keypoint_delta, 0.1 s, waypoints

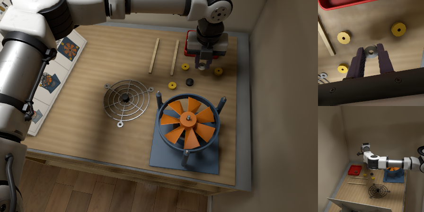R 111 535 415, 0 100 0, 99 0 -13, 24. Base. Camera 605, -6 90 44, 100 6 0

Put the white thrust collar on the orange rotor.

R473431402522500497476500504 B501499500
